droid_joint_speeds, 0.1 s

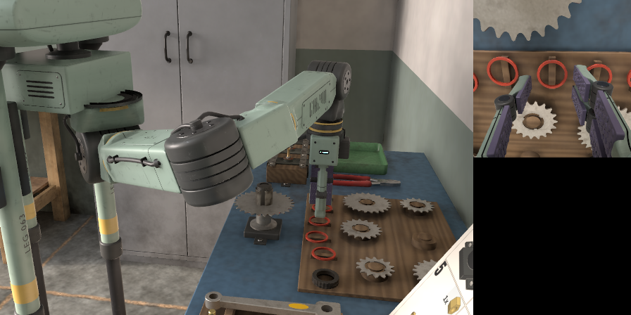R joints 41 102 -76 119 -72 96 -109, 607 142 51, 0 0 -100, -16 99 0, 49. Torso joints 573. Base. Camera 733 -738 459, -31 89 -34, 95 33 0

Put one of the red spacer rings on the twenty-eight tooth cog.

[-0.02, -0.05, -0.10, 0.02, -0.08, -0.04, 0.02, 0.59, 0.000, 0.000, 0.000, 0.00]
